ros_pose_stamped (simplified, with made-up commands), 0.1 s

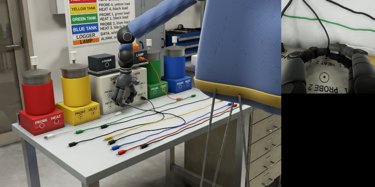R 829 -280 40, 10 -2 -99, 5 100 -1, 4, tips 0 -15 158, 15 11 160, -15 13 161. Base. Camera -270 896 575, 62 -73 -28, -77 -64 -3
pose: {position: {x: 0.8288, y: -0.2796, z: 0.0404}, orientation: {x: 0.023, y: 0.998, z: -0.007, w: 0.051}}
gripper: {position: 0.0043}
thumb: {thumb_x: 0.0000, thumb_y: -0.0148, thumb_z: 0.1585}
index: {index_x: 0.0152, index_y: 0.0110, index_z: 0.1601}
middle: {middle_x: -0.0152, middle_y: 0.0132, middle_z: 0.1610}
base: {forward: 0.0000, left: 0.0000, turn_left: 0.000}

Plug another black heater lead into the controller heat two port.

pose: {position: {x: 0.8319, y: -0.2801, z: 0.0409}, orientation: {x: 0.023, y: 0.998, z: -0.008, w: 0.052}}
gripper: {position: 0.0000}
thumb: {thumb_x: 0.0000, thumb_y: -0.0076, thumb_z: 0.1544}
index: {index_x: 0.0152, index_y: 0.0057, index_z: 0.1570}
middle: {middle_x: -0.0152, middle_y: 0.0050, middle_z: 0.1568}
